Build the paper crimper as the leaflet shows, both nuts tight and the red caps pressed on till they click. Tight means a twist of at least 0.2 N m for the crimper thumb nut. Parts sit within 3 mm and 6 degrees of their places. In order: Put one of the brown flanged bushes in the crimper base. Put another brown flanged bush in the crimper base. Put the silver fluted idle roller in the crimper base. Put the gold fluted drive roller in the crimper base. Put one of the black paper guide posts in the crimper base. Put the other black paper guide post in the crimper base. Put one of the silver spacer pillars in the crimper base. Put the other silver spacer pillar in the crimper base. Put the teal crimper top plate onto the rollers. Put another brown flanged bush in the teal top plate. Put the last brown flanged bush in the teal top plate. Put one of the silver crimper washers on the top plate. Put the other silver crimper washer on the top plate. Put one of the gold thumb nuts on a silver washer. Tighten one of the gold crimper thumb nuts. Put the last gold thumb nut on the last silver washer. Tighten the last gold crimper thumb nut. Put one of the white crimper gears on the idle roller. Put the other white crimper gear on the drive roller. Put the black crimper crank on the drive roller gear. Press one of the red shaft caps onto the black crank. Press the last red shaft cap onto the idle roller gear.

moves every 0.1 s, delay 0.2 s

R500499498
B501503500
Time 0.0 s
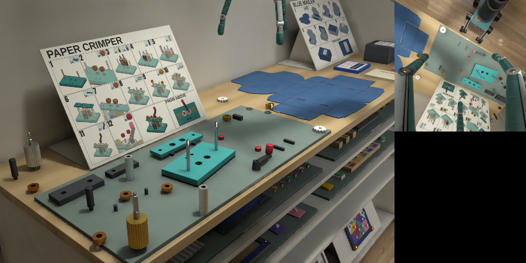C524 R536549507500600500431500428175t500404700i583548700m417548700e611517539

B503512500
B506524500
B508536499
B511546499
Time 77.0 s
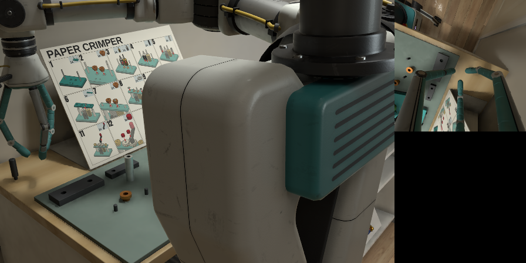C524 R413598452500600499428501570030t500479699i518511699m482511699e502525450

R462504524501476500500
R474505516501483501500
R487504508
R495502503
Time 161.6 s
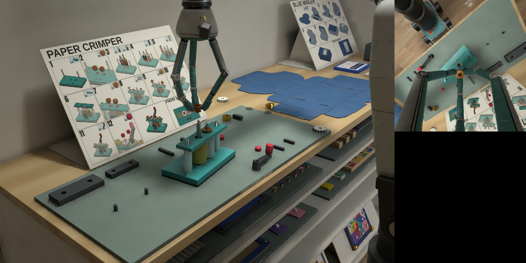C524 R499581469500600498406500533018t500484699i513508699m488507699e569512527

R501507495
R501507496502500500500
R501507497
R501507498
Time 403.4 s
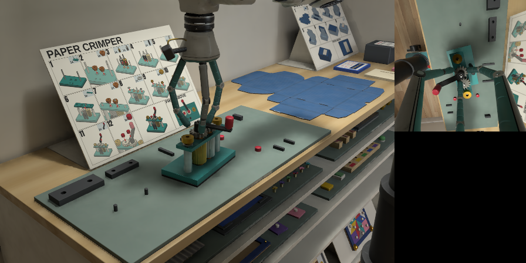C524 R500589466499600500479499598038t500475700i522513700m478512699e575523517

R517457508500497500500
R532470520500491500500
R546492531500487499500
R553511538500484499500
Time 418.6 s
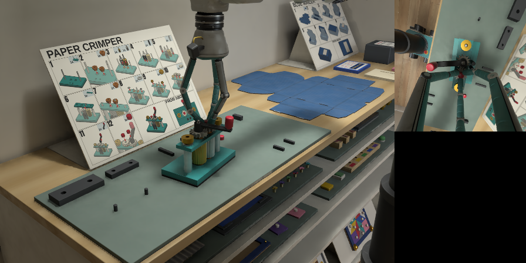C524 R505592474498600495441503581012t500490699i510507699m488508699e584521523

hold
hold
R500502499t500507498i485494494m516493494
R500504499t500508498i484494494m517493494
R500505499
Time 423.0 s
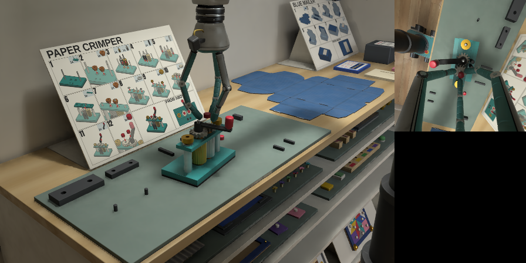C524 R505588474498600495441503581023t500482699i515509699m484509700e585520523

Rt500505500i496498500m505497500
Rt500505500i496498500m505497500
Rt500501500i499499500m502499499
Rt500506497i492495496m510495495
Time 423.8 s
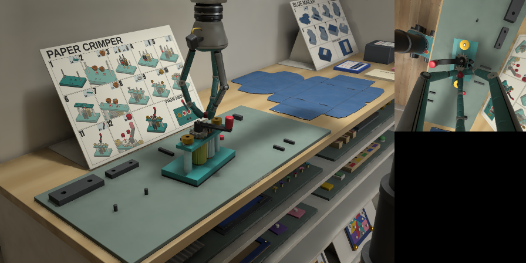C524 R504588474498600495441503581010t500489699i511505699m490506699e584519523

hold
R500496498
R500494498
R500491498
R500489498
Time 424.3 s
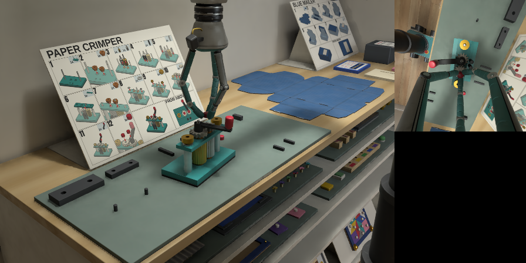C524 R505588474498600495441503581010t500489699i510505699m490506699e584519523

R501490498
Ri480491492
hold
hold
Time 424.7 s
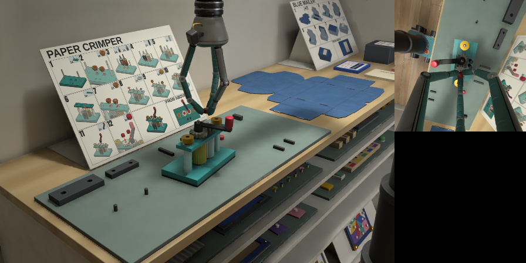C524 R505585474498600495441503581010t500490698i510505699m490506699e584518524

hold
R499492497500501500500t500512496i482492493m519487492
R498486494501502499500t500510497i484494494m516489493
R493485486504508498500t500508498i486495495m514490494
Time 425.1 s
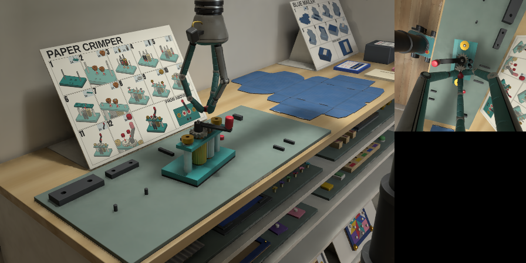C524 R505584474498600495441503581010t500490698i510506699m490506699e584518524

R489490479507514497500t500507498i489495496m513492494
R488499479508515497500t500507498i490495496m513493495
R490504483507511497500t500506498i492495497m512495495
R494505490504506499500
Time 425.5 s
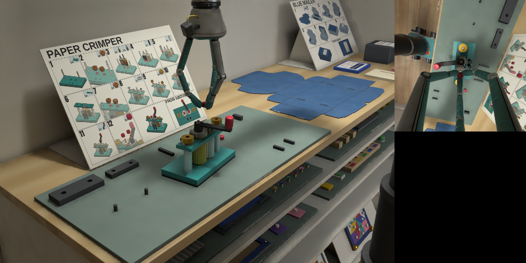C524 R503581470500600499450501586011t500489699i509507699m489505700e576517520

Rm511495496
Ri492496497
Rt500505498
hold
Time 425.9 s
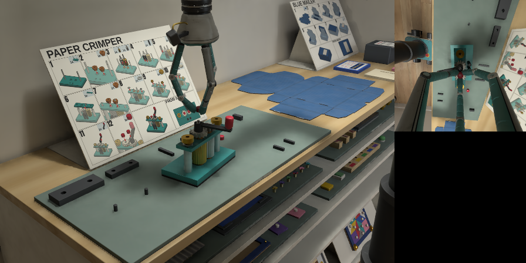C524 R500582468502600504456497590011t500489699i510506699m489506700e572518518

Rm510494496
R500501498499500500500i493497497
R500504497498500501500
R499507496497500502500
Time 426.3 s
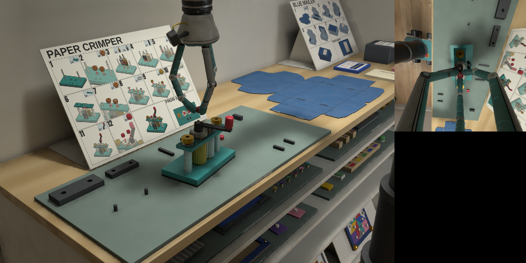C524 R501582468502600504456497590011t500489699i510506699m489506700e573518518

R499508495496500502500
R499507495496500502500
hold
R499501498
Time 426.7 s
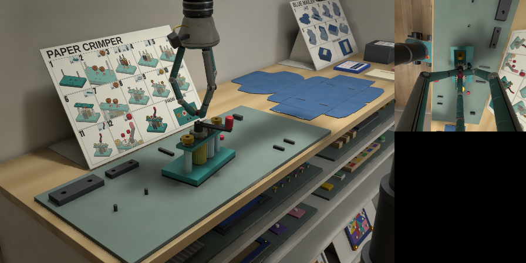C524 R500585466500600500456500590011t500489699i510506699m489506699e575520518

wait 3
R500500499
hold
R500501499i493496498m511495496
R500501499
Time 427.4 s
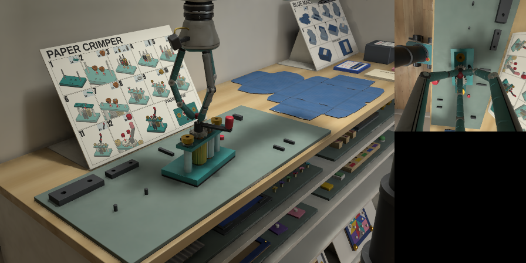C524 R500586466499600498456501590011t500489699i510506699m489506699e575521518

R500501499
R500501499
R500501499
R500501499
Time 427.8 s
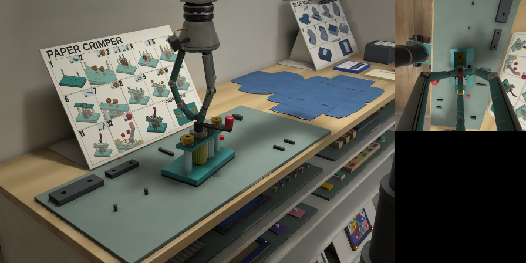C524 R500586466499600498456501590011t500489699i511506699m490507699e575521518

R500501499
R500501499
R500501499
R500501499
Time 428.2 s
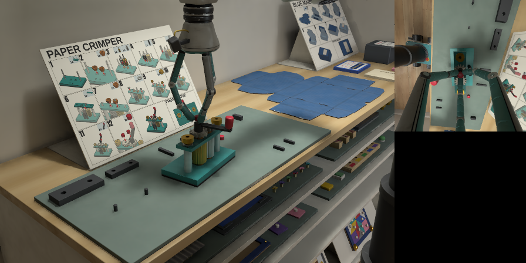C524 R500587466499600498456501590011t500489699i511506699m490507699e575521518

R500501499
hold
R500501499t500504499i491498497m509493496
hold
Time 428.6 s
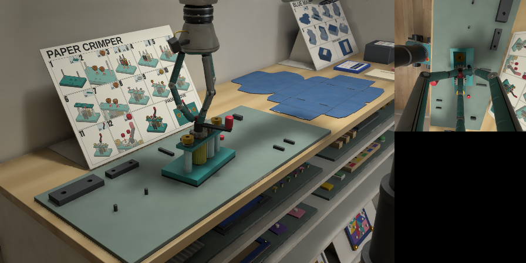C524 R500587467499600498456501590011t500489699i511506699m490507699e575521518

hold
R499500498
R499501499
Ri493496498m511495496
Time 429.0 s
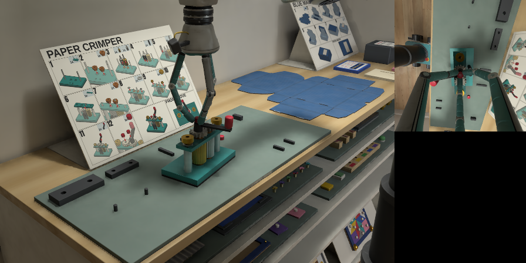C524 R500588467499600498456501590011t500488699i510507699m489505699e576522518

R500501499
hold
hold
R500501499t499509497i488495495m514493494
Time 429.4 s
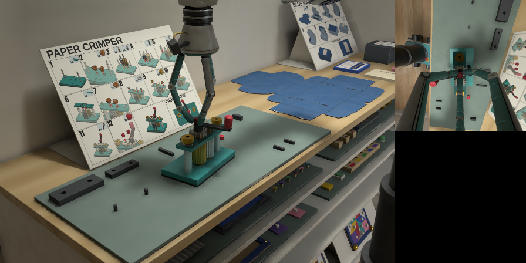C524 R499588467499600498456501590011t500488699i510506699m489506699e575522518

R500503499i487494495m515492494
R500504498
R500505499
R500506499
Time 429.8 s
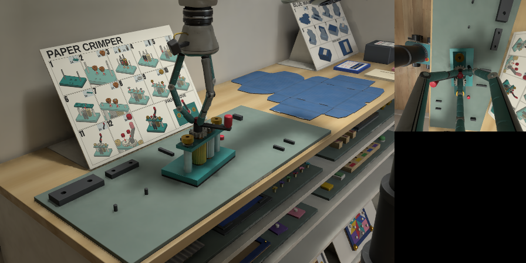C524 R499588467499600498456501590010t500489698i510506699m490506699e575522518

R500499499
hold
hold
hold
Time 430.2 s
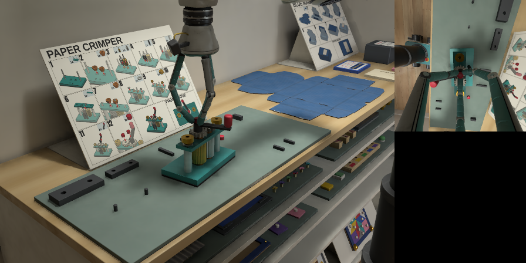C524 R499588467499600498456501590010t500489698i510506699m490506699e575522518

hold
R500500498m515491494
hold
Rt499508498i488495496m513492495
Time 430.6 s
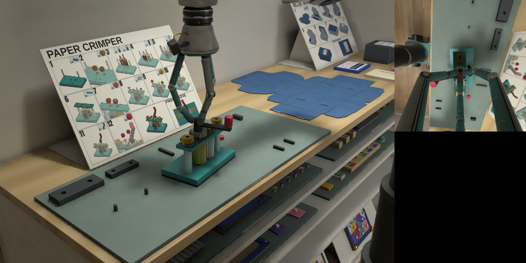C524 R499588467499600498456501590010t500489698i510506699m490506699e575522518

Rt500503499i495498498m506496498
R501499499t500499500i501500500m500501500
Ri501501500m499501500
Rt500499500i501501500m499501500
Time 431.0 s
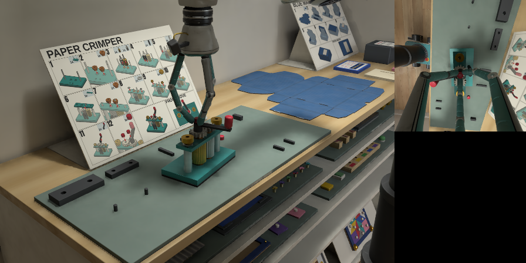C524 R499588467499600498456501590012t500488699i511506699m489506699e575522518

Rt500498500i501501500m498501500
Rt500496500i503502500m497502500
Ri503502500
Rt500497500i503502500m497502500
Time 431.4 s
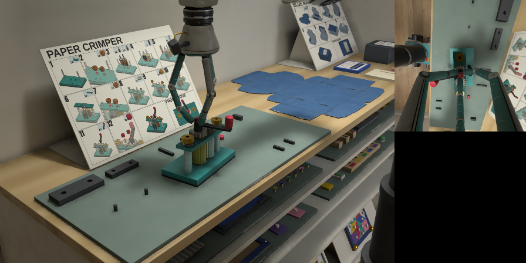C524 R500588467499600498456501590017t500485699i513507699m487508699e576522518

Rt500498500
Ri502501501
Rt500499501m499500500
R500499499t500499501
R500497499
R500494499
R500494499
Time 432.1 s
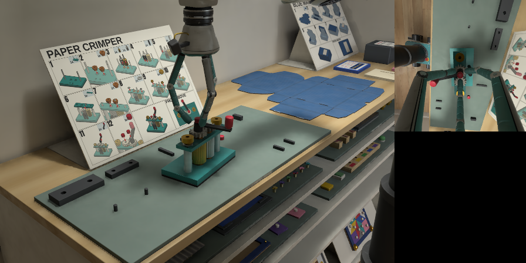C524 R500588467499600498456501590026t500481700i517510700m483509700e576522518

R500495499
hold
hold
hold
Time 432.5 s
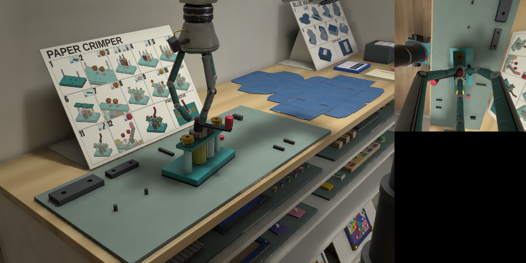C524 R500586467499600498456501590026t500481700i517510700m483509700e576521518

Rt500505500i496498500m504498500
Rt500506500i495497500
Rt500506500i495497500m504498500
Rt500506500i495497500m504497500
Rt500501500i495497500m504497500
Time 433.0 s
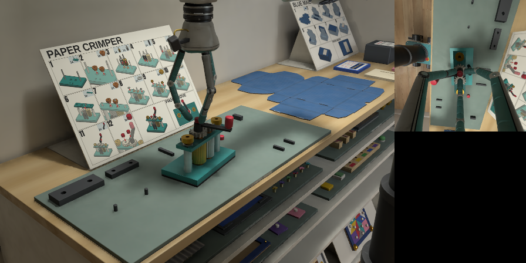C524 R500586467499600498456501590017t500486700i513507700m487508700e576521518

Ri499499500m505497500
Rt500506498i494497497m505498498
Rt500511496i489494495m509496496
Rt500514495i484492493m513493494
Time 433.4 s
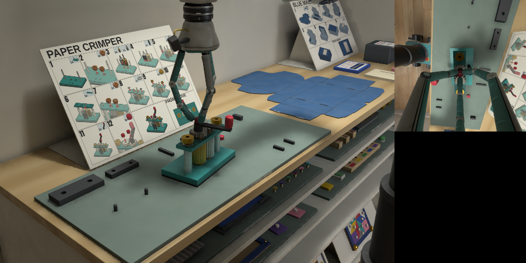C524 R500586467499600498456501590014t500486700i512506701m489506700e575521518

Ri486491494
Rt500510497i488492495m512493495
Rt500504499i494497498m506497498
Rt500505498i492496497m507496497
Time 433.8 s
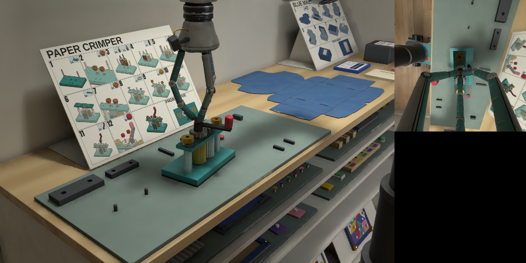C524 R500586467499600498456501590004t500493698i507504698m492504698e575521518

Rt500506498i491495497m509495497
Rt500508497i490494496m510495496
hold
R500499499
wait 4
R500500498t500506498i491495496m509495496
R499501498t500498500i500500499m501500499
Rt500489501i509505501m492505501
Rt500485502i512507502m489507502
